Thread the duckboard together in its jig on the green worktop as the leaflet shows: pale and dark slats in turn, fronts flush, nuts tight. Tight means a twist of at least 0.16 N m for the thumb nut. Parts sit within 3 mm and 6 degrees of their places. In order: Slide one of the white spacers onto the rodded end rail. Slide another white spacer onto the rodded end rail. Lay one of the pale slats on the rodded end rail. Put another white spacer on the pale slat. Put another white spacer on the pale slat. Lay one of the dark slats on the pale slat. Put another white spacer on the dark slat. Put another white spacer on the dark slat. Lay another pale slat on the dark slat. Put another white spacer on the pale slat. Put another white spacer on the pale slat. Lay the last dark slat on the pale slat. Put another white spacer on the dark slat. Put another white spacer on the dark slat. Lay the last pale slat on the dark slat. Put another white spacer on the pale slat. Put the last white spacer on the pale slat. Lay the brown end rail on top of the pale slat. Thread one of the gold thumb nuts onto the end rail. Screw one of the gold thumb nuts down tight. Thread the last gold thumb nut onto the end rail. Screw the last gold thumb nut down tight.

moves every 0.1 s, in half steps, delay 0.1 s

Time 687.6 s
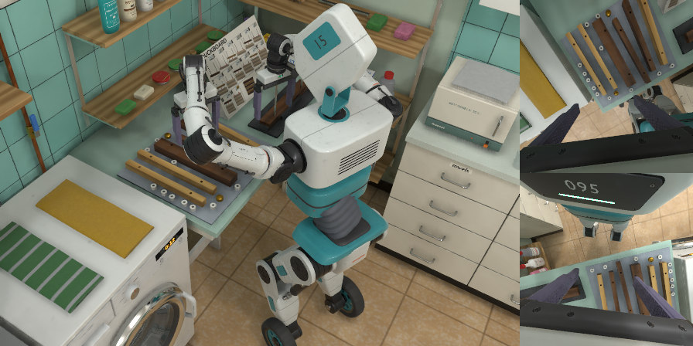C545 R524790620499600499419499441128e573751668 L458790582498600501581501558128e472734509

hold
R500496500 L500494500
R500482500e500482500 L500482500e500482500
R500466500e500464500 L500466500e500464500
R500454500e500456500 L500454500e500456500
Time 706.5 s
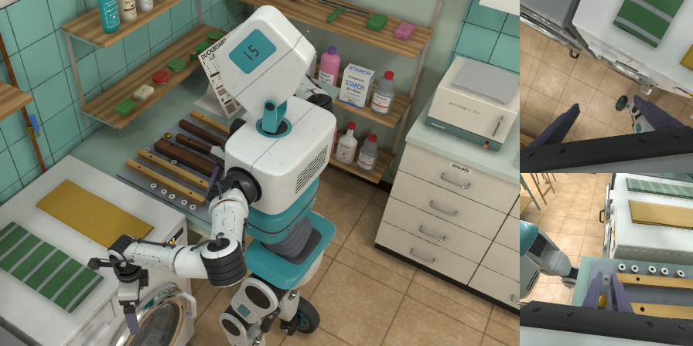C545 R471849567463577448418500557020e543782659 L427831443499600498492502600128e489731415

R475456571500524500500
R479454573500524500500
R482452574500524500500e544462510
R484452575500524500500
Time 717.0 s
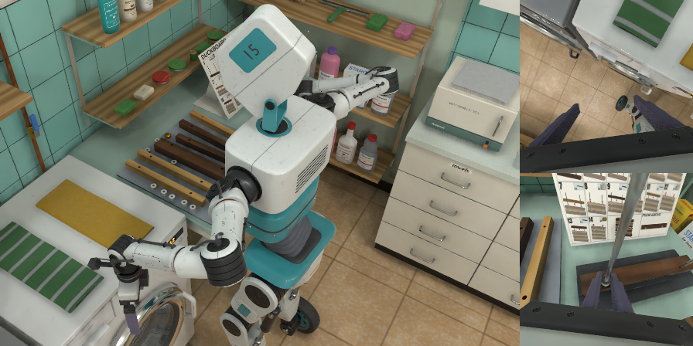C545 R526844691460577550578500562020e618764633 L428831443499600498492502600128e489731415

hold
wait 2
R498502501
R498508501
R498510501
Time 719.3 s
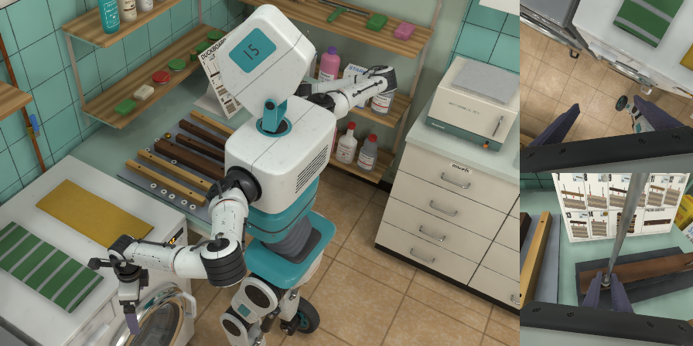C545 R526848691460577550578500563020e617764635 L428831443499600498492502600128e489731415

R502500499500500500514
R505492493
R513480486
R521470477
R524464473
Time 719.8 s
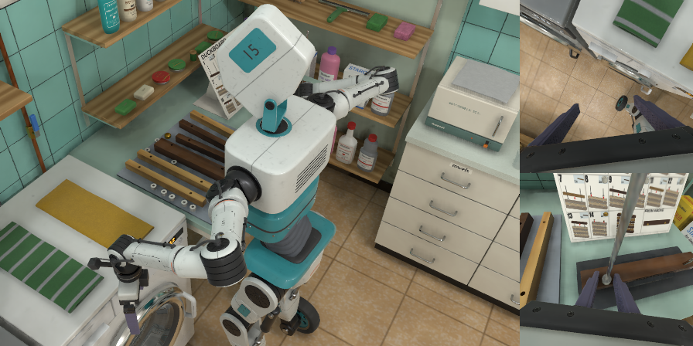C545 R527846690460577550578500563034e619764632 L427831443499600498492502600128e489731415

R520470478
R513482486
R506492494
hold
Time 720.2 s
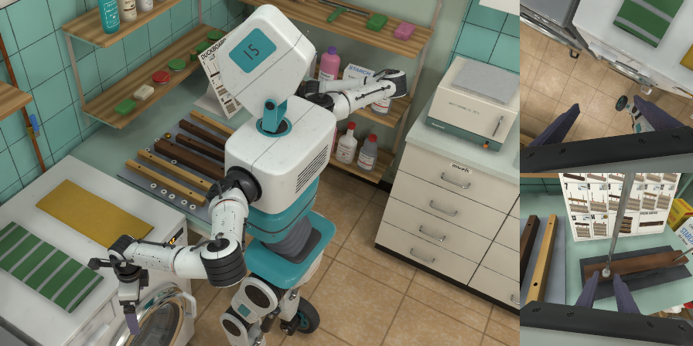C545 R531840685460577550578500563034e624761625 L428831443499600498492502600128e489731415

hold
R489498492500494500500
R478498485500486500500
R466496475500476500500
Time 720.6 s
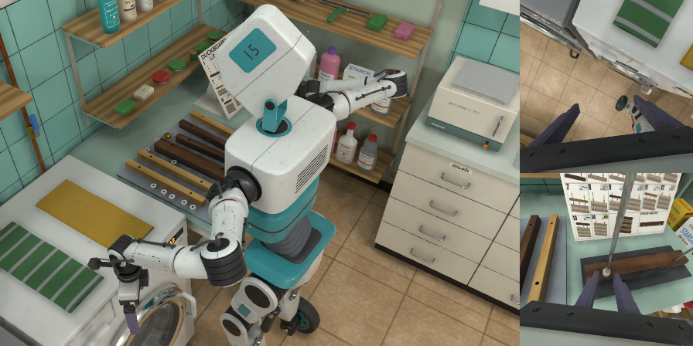C545 R531840685460577549578500563034e624761625 L428831443499600498492502600128e489731415

R459496468500470500503
R459496463500468500500
R460496461501468502500
R462496460501466502500
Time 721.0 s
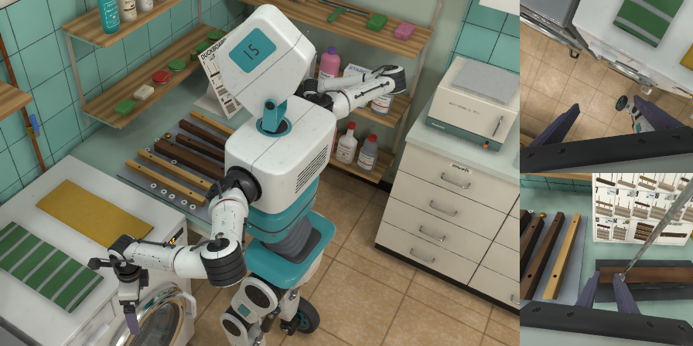C545 R524839678451577541564500576034e622758627 L428831443499600498492502600128e489731415

R461496458500466500503
R464496456500468500495
R469496456498468501500e491492512
R473496455498468501500
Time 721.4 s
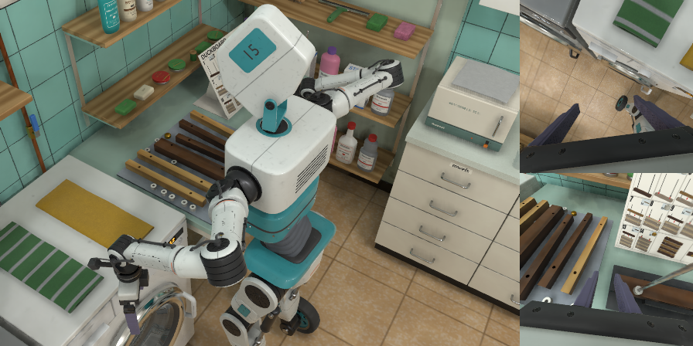C545 R514838668442577526541499591037e619755631 L427831443499600498492502600128e489731415

R474496453500466500505
R475498450500466500500
R471500448500466500500
R463504445500468500500
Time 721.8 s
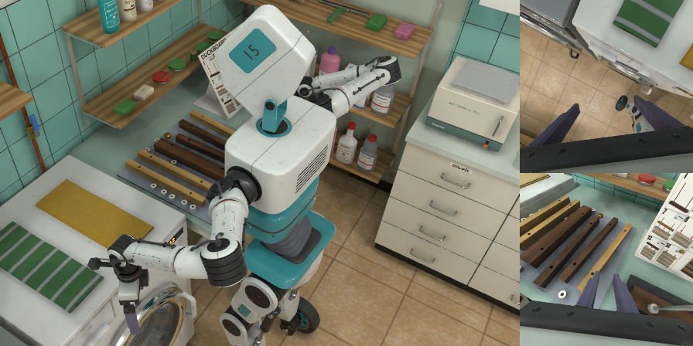C545 R509837658437577511517500599032e617754634 L428831443499600498492502600128e489731415

R455508443500468500500
R453510439500466500500
R453512437500466500503
R456512433498468501500
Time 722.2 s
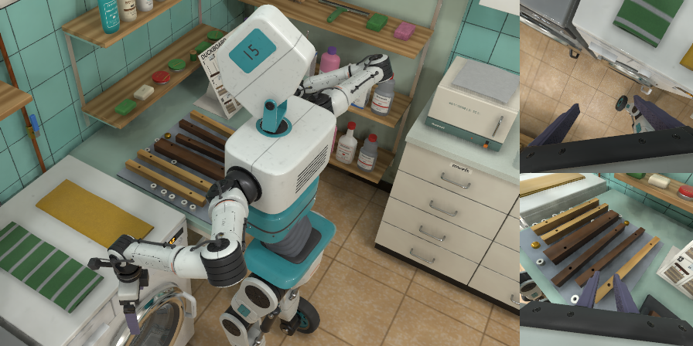C545 R501838647436577497495500600032e611757641 L428831443499600498492502600128e489731415

R463512429498468501496
R469510423500468500500
R473508419500468500500
R481508417500468500500
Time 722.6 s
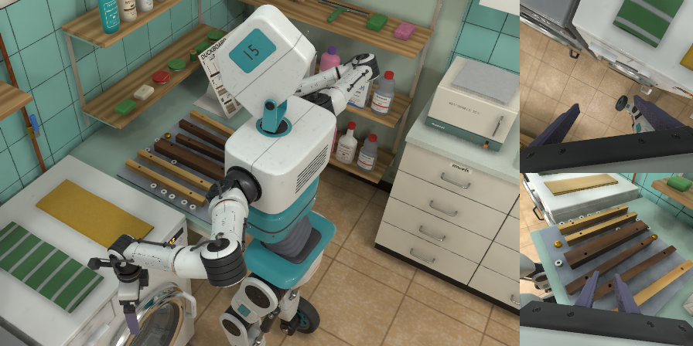C545 R492841632439577481470500595035e601762649 L428831443499600498492502600128e489731415

R489508415501468502500
R497510412500468500500
R503510411498468501500
R509512413498468501500e460516518
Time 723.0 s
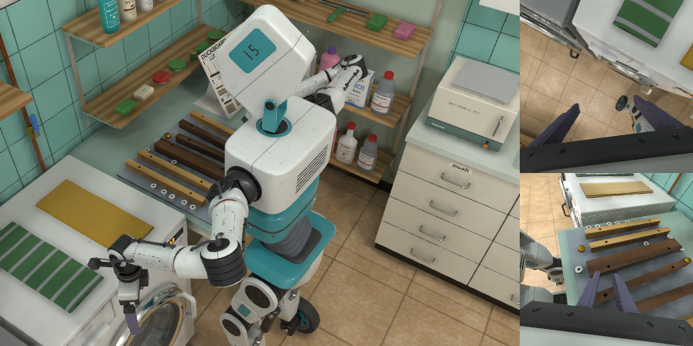C545 R489843611446577465445500584031e593767654 L428831443499600498492502600128e489731415

R513514415500468500500
R515520432500474500500
R518528449499482498500
R510524472500490500500
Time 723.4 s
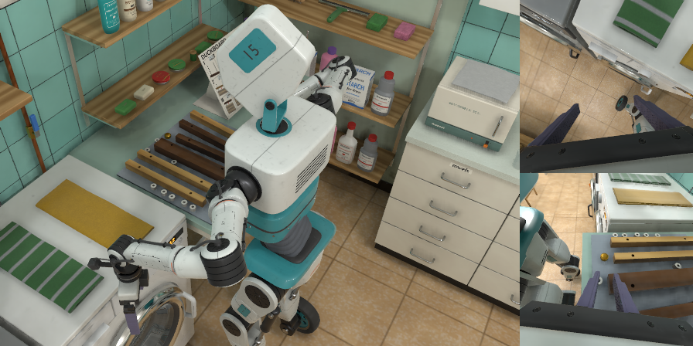C545 R492846593455576453428500569031e584771657 L427831443499600498492502600128e489731415

R501520490
R499512498
hold
R500500500
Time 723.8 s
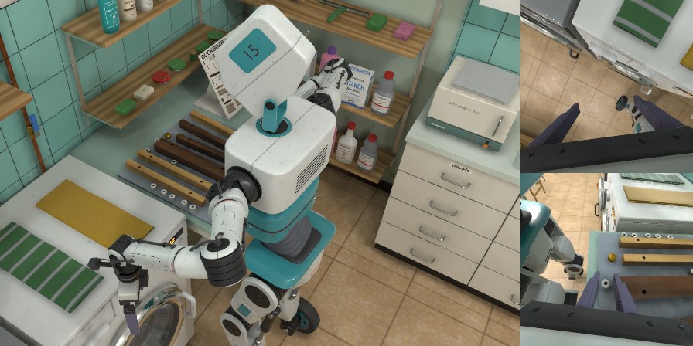C545 R493851589457576451424500566031e581774658 L428831443499600498492502600128e489731415

hold
R500502500
R498512501
R497522502
R497528502
R499530503501502497500
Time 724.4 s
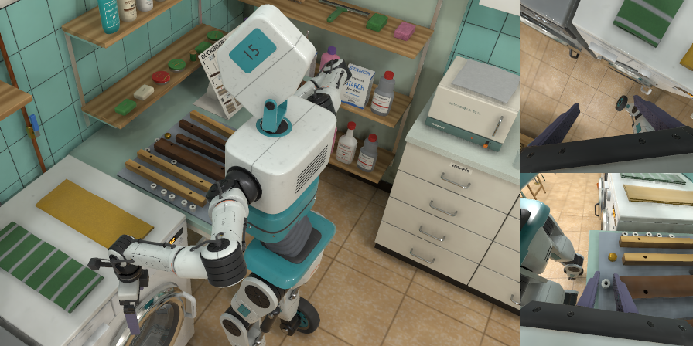C545 R493853589457576451424500566031e580775658 L428831443499600498492502600128e489731415

R498522501
R498514501
hold
hold
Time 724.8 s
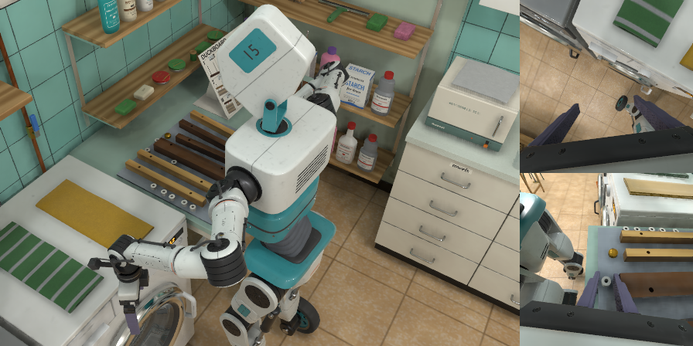C545 R492858589458577452425500566031e578777658 L428831443499600498492502600128e489731415

R498502501500500500469
hold
hold
hold
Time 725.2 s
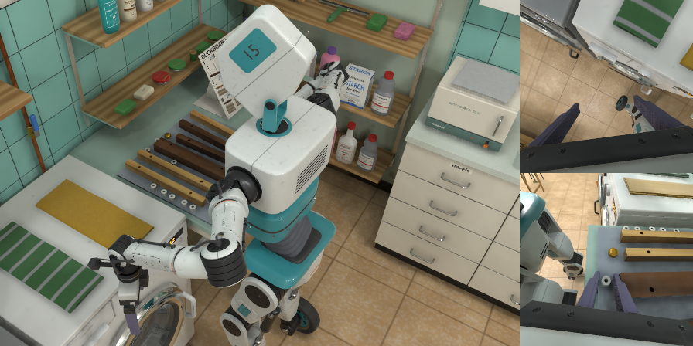C545 R492858589458576451425500566031e578777658 L428831443499600498492502600128e489731415

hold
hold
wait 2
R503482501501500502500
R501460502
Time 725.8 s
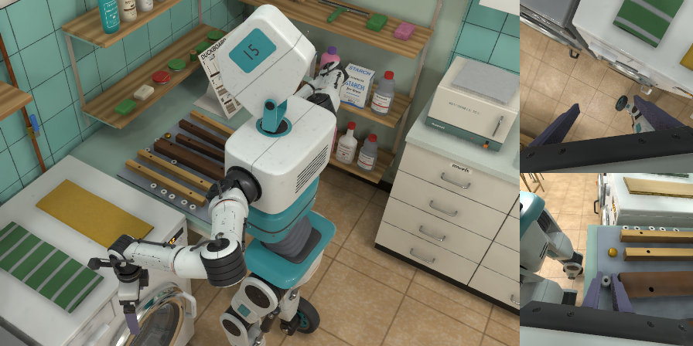C545 R492858589458577452425500566021e578777658 L428831443499600498492502600128e489731415

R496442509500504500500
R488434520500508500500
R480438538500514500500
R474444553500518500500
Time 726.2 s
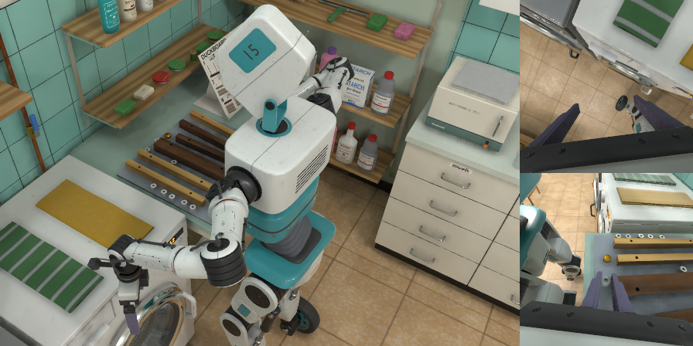C545 R491847592456577454427499568022e583772658 L428831443499600498492502600128e489731415

R474446565498522501500
R475448571500524500500
R476450573500524500500
R481450572500524500500
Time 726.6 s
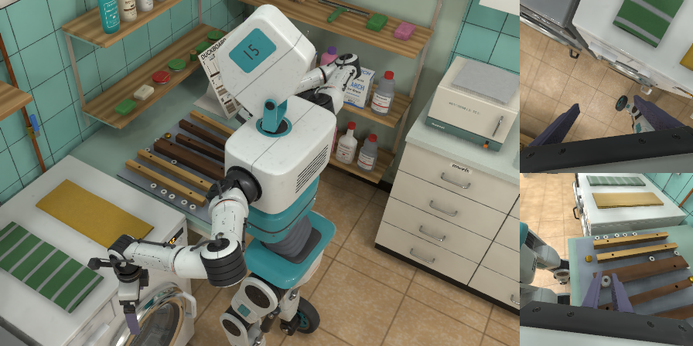C545 R485833607448577462441500581021e589767656 L428831443499600498492502600128e489731415

R485450572500526500500
R492450573501526502500
R498448574501526502500
R502446574500528500500
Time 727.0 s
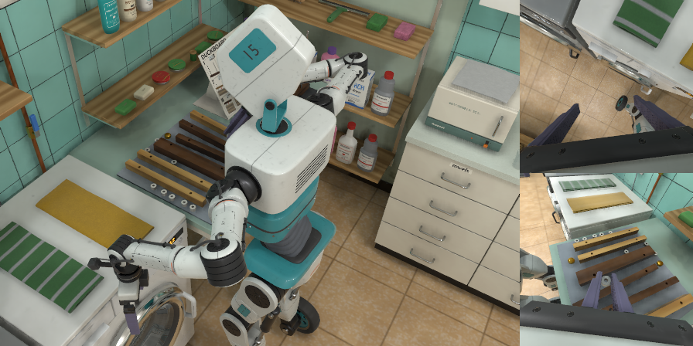C545 R482823621442577472455499589021e594763653 L428831443499600498492502600128e489731415

R508444571500528500500
R514442566500528500500
R521440564500528500500
R525440562500530500500
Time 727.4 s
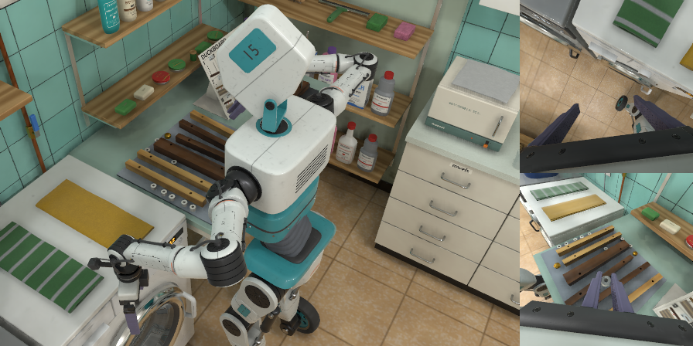C545 R485809638437576486478500598021e601761649 L428831443499600498492502600128e489731415

R531438556500530500500e529500477
R535436551500530500500
R539434545500532500500
R539434538500532500500
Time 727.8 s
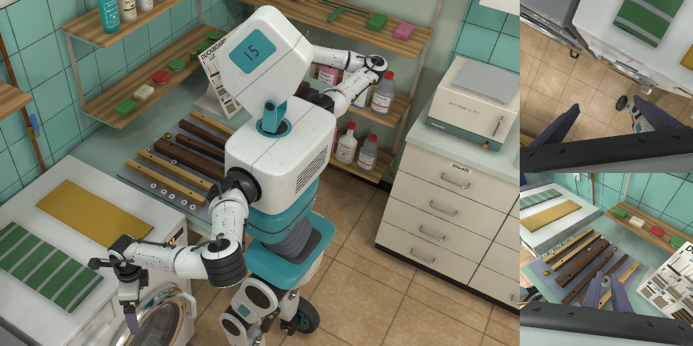C545 R491797649435576499498500600020e608760643 L428831443499600498492502600128e490731415

R543436533500532500500
R550438529500532500500e516508484
R557436524500532500500
R557436521500532500500
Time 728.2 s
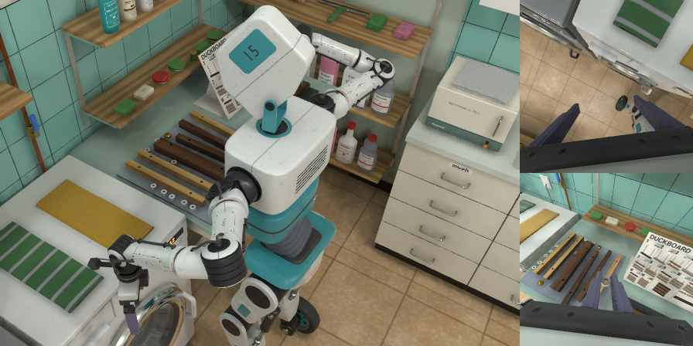C545 R502780658437576517526500597020e613760639 L428831443499600498492502600128e490731415

R552446528499530498500
R545456539499528498500
R536476560501524497500
R529494578502522499500
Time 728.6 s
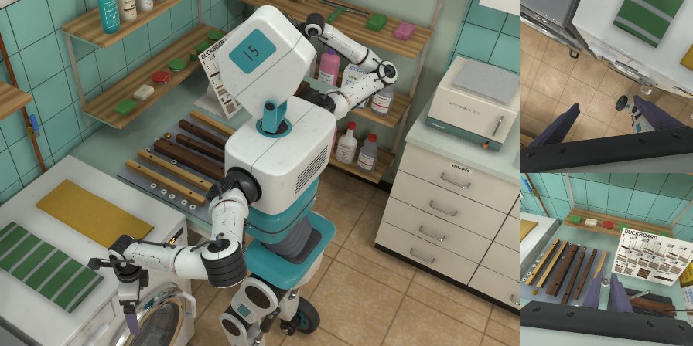C545 R513769665443576530547500588020e615761637 L428831443499600498492502600128e490731415

R526500584500520500500
R527500586500520500500e497500506
R530502586502520499500
R533502585503520501500
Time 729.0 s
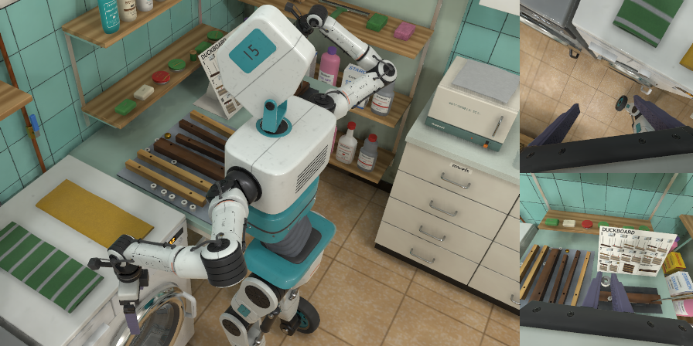C545 R519769684448577538559500580020e614760637 L428831443499600498492502600128e489731415

R538504582502520499500
R543502581502520499500
R544502583502520499500
R544504583500520500500e491504509
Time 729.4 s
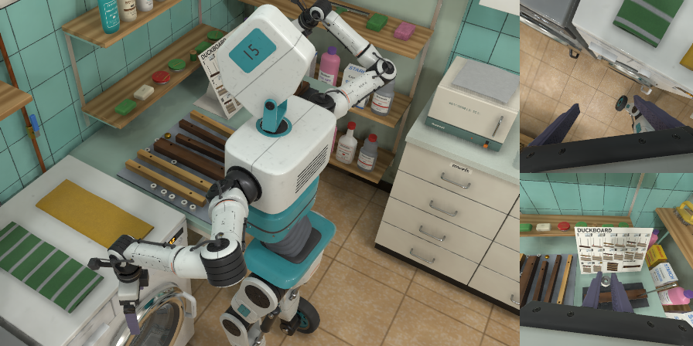C545 R528770702455577546571500571020e614759638 L428831443499600498492502600128e489731415

R545502580501520502500
R548498579503520501500
R550498578502520499500
R553502576502520499500
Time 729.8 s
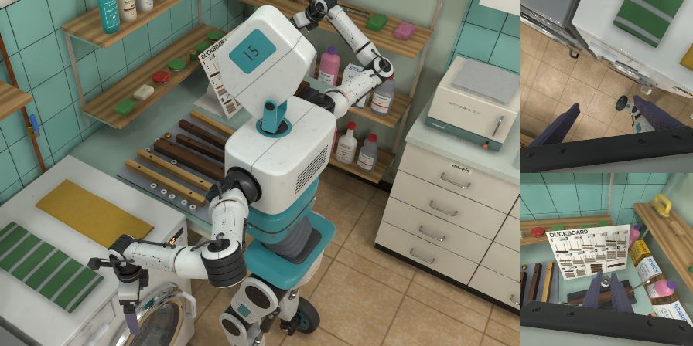C545 R537770718460576551579500561020e611759640 L428831443499600498492502600128e490731415

R554502573502520499500
R557500569502520499500
R555502563502518499500
R552506556502516499500
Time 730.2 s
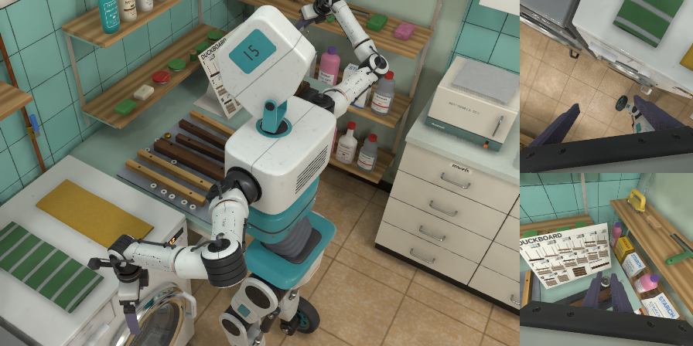C545 R550771736470577557588500547020e608759643 L428831443499600498492502600128e490731415

R538512540502512499500
R523520524500508500500
R510520510
R503514501
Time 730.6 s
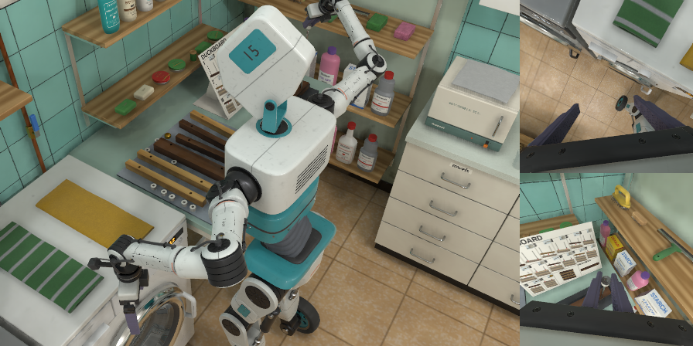C545 R557774743474577559591500540020e606759645 L428831443499600498492502600128e490731415

hold
hold
hold
R498500501
R497502502501500502500
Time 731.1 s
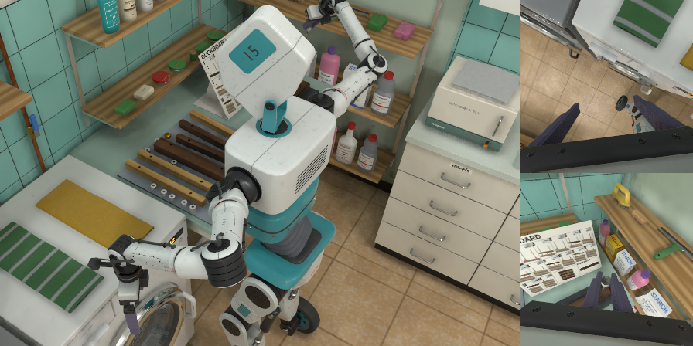C545 R558775743474577559591500540020e607759644 L428831443499600498492502600128e490731415

R497504502
R498506501
R500506500
R500506500
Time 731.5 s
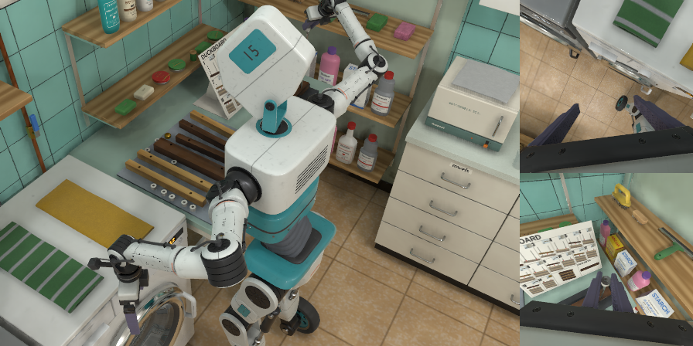C545 R557776744474576559591500540020e607759644 L428831443499600498492502600128e490731415

R500506500
R500508500
R500510500
R500510500
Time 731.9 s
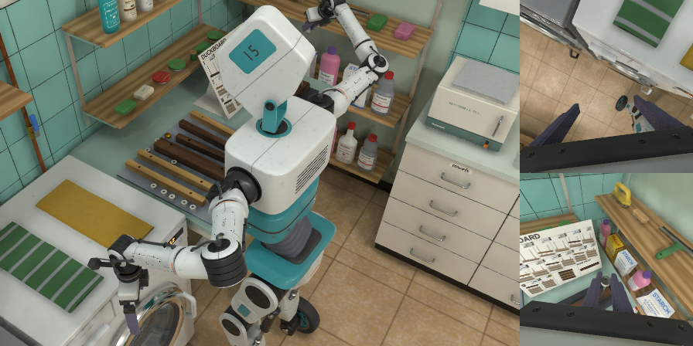C545 R557777744474576559592500540020e608758643 L428831443499600498492502600128e490731415

R500510500
R500512500
R500512500
R500512500
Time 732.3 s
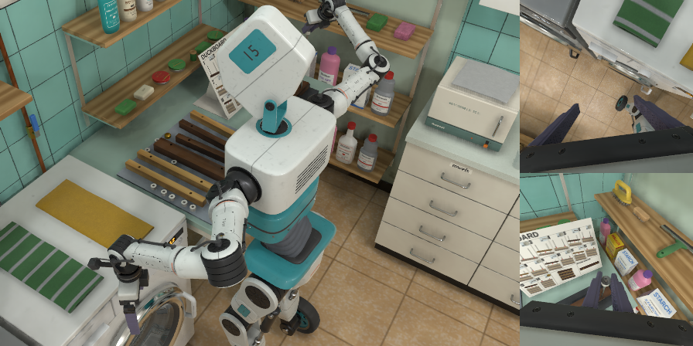C545 R557780744474576559592500540020e609758643 L428831443499600498492502600128e490731415

R502512499
R502508499
hold
hold
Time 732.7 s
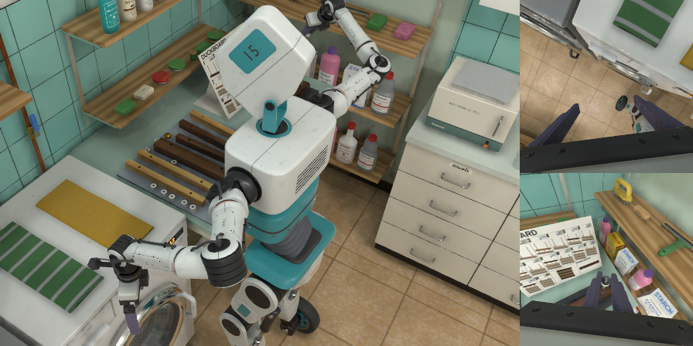C545 R557782744474576559591500540020e610758642 L428831443499600498492502600128e490731415

hold
R498508501
R498520501497500499500
R498534501
R500546500
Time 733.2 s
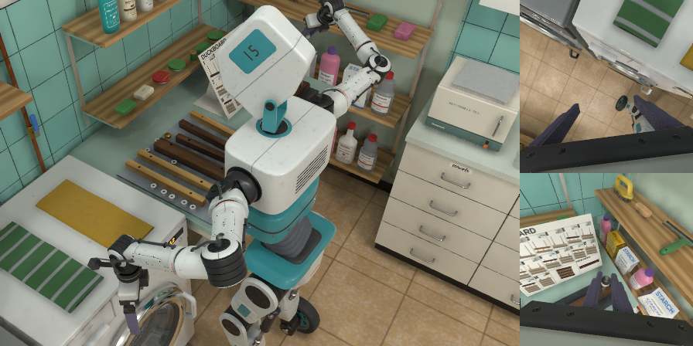C545 R557785744474577558591500540020e610758642 L428831443499600498492502600128e490731415

R502552499
R500554500
R500554500
R500554500
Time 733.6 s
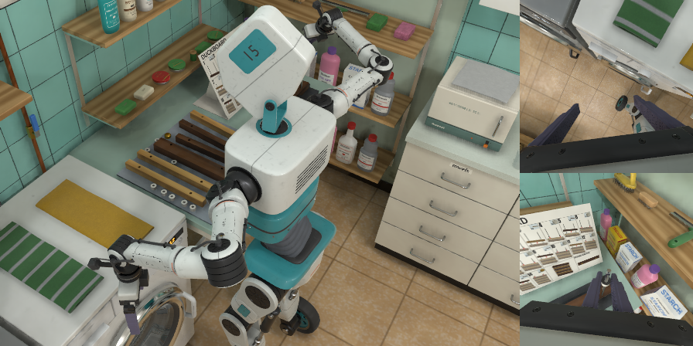C545 R557797744474577558592500540020e612758640 L428831443499600498492502600128e490731415

R500554500
R500554500
R502552499
R502552499
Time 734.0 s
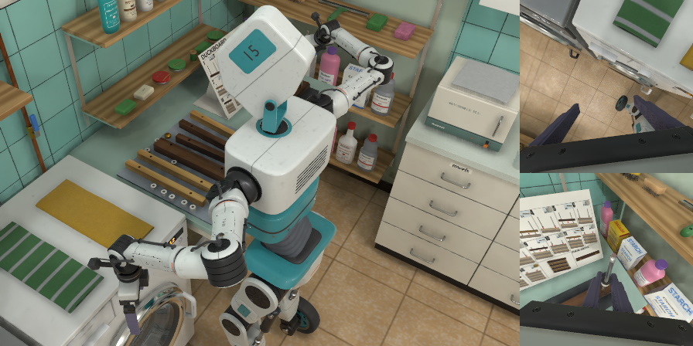C545 R557807744474577558591500540020e612757639 L428831443499600498492502600128e490731415

R500552500
R499554498
R500554500
R500552500
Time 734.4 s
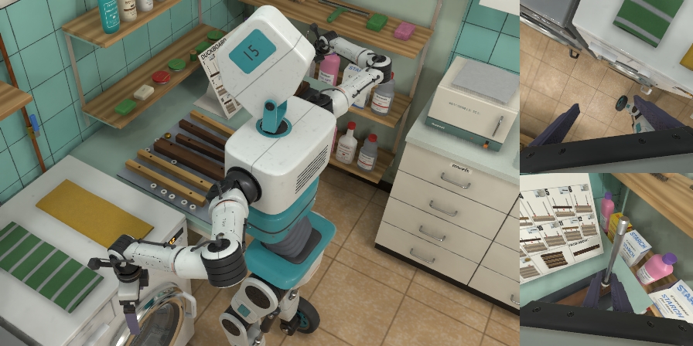C545 R557819744474577558591500540020e612757640 L428831443499600498492502600128e490731415

R502554499
R500554500
R500552500
R499552498
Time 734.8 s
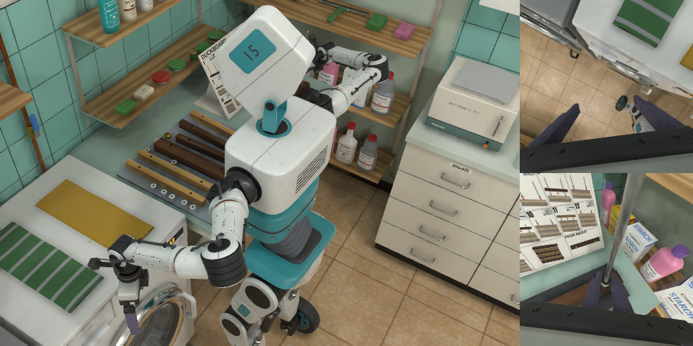C545 R557832744474577558591500540020e610758642 L428831443499600498492502600128e490731415

R501554497
R502554499
R500546500
R500534500
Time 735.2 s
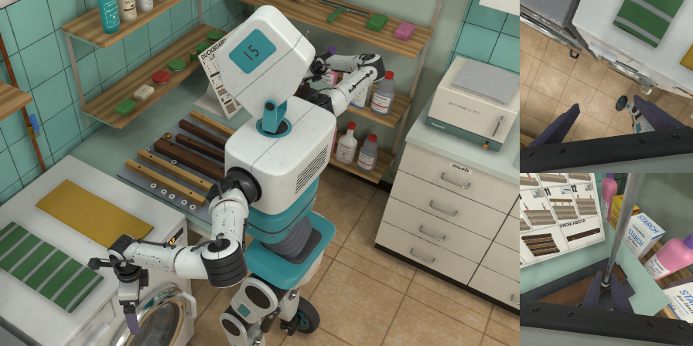C545 R557844743474577558591500540020e607759645 L428831443499600498492502600128e490731415

R500520500
hold
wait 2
R500500500
R500502500502500499515
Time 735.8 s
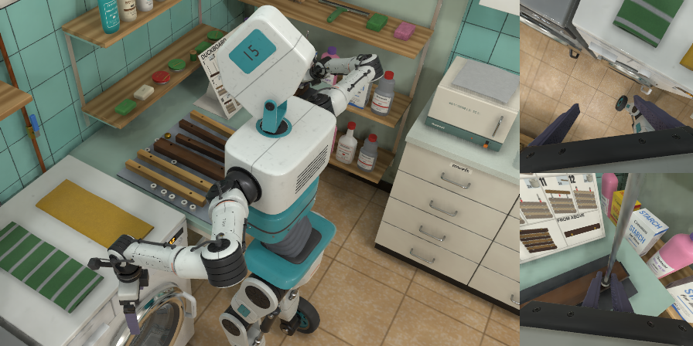C545 R557848744474577558592500540020e605760646 L428831443499600498492502600128e490731415

R500502500502500499514
hold
hold
R499498498
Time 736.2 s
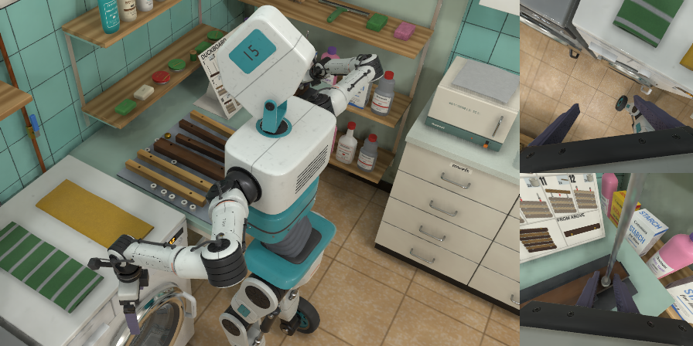C545 R557848743474577559591500540035e605760646 L428831443499600498492502600128e490731415

R502494492
R507486487
R511480478
R514476472
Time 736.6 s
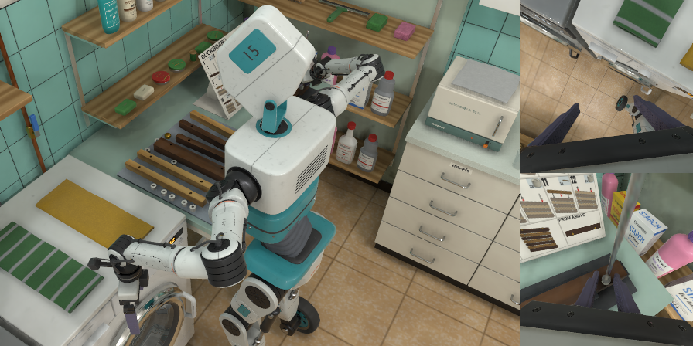C545 R558847742474577559592500540034e607759645 L428831443499600498492502600128e490731415

R517474468
R515476469
R510480476
R506486485
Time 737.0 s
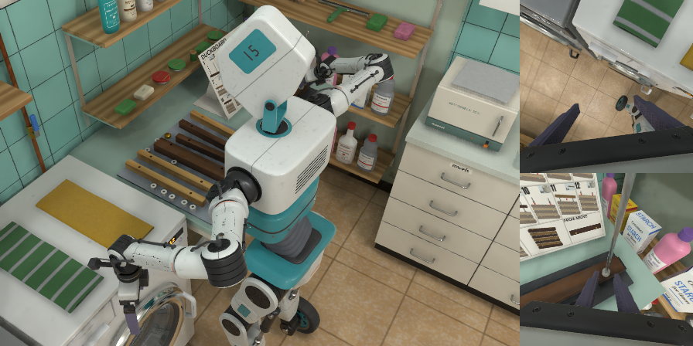C545 R561842736474576559592499540034e612755639 L428831443499600498492502600128e490731415

R502494492
R501500497
hold
hold
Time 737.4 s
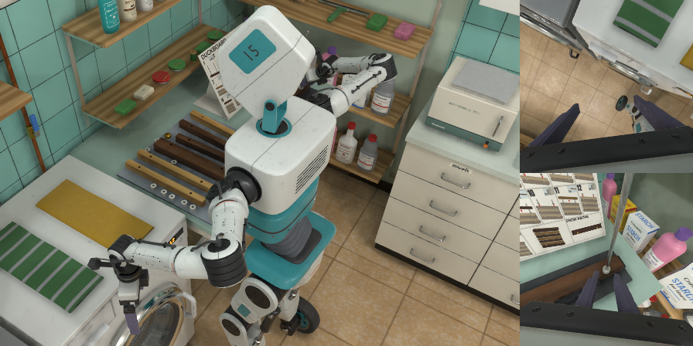C545 R562839733474577559592500540034e614754637 L428831443499600498492502600128e490731415

R492500482499498498500
R482500460497494499500
R472498438496490497500
R465498421496486497500
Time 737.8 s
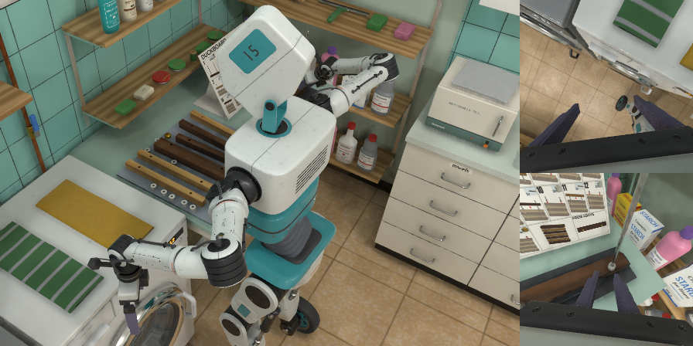C545 R560839729474577558591500542034e615752635 L428831443499600498492502600128e490731415

R461498417495486498500
R461498417495486498500e517492477
R460498415494484497500
R462500411494484497500
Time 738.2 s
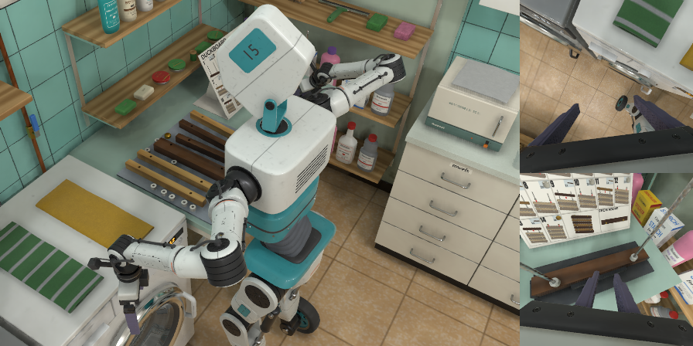C545 R551838709469580552585499552034e619749630 L428831443499600498492502600128e489731415

R462502411494486497500
R456500412494486497500
R452500417494486497500
R446500423493486495500
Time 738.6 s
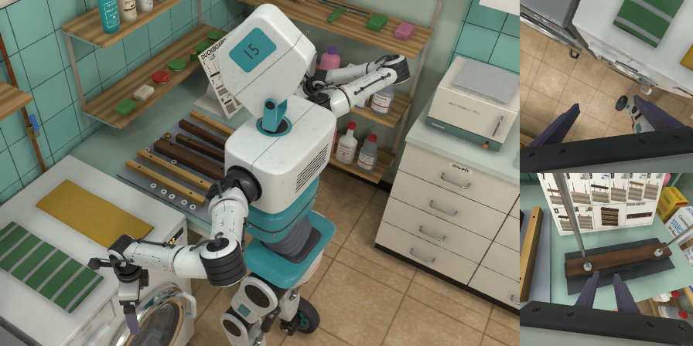C545 R542838690466583545579499561034e621747626 L428831443499600498492502600128e489730415

R440500426492488493500
R436502426492488493500e482522530
R435502428492488493500
R437502432492488493500
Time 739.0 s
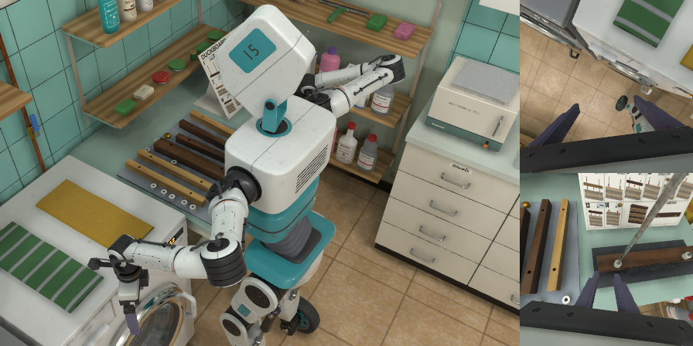C545 R530838675466586538573499568034e619750630 L428831443499600498492502600128e489731415

R437502432492488493500
R436504430492490493500
R434504434493492492500
R430504440493494492500
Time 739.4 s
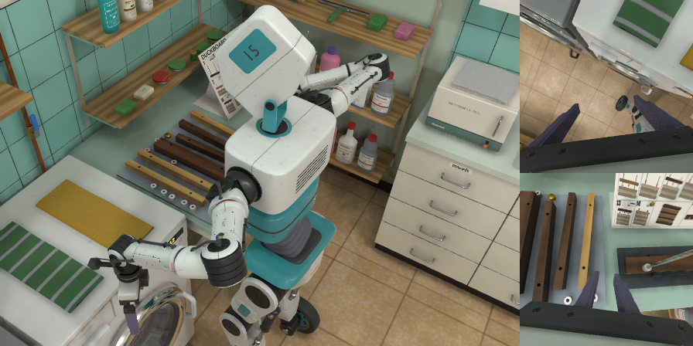C545 R514839658469590529567499574034e610756641 L428831443499600498492502600128e489731415

R429504446492494493500
R426502449493496492500
R425502448493496492500e390536549
R427506447493496492500
